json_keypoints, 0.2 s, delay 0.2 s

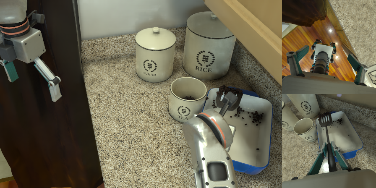R 617 -485 131, 71 6 -70, 9 -100 0, 18. L 417 -31 233, 0 0 -100, 0 -100 0, 144. Camera 39 -581 766, 64 37 -67, 50 -86 0
{"right": {"points": [531.7, -492.7, 215.4, 615.2, -466.6, 131.1, 618.5, -504.2, 131.2]}, "left": {"points": [417.5, -30.8, 353.4, 417.6, -113.0, 233.5, 417.2, 51.0, 233.3]}}

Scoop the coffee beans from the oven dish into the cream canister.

{"right": {"points": [512.2, -387.3, 238.3, 596.8, -395.6, 153.0, 592.5, -415.2, 153.0]}, "left": {"points": [417.7, -30.7, 353.3, 417.8, -112.9, 233.4, 417.5, 51.1, 233.2]}}
